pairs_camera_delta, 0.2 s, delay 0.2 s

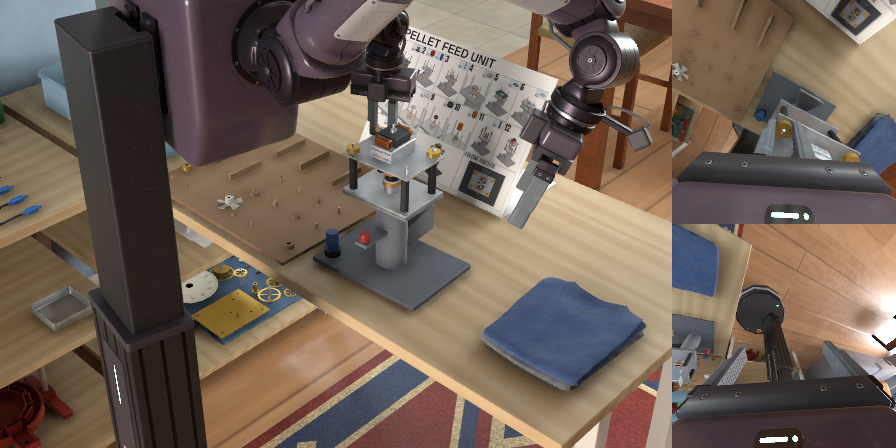R 243 -32 1324, -39 80 46, -25 39 -89, 110. L 86 -177 1887, 0 83 56, 95 17 -27, 23. Base. Camera 1914, -1 -83 -55

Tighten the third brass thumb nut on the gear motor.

R: position x=+1 y=+0 z=+0 | L: position x=+0 y=+1 z=-2 rotation rx=-0.2 ry=+2.8 rz=+1.4 grip=+15 | base forward=+0 left=+0 turn_left=+0.0
